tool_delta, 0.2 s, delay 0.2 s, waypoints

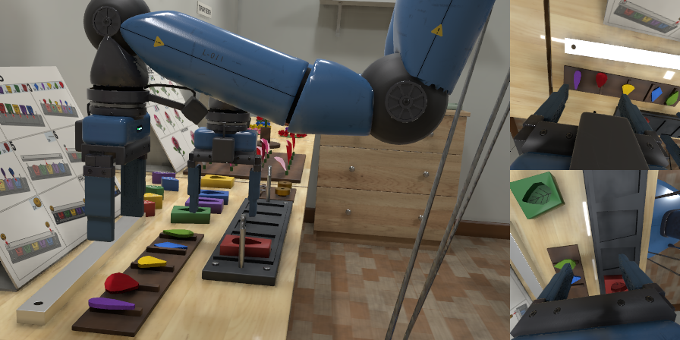R -39 231 888, 0 100 -1, 100 0 -6, 84. L -153 191 655, 0 100 0, 12 0 99, 94. Camera 1016, 1 19 98, 100 -5 0

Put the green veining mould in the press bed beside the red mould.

R573456499500501492500 L500500500
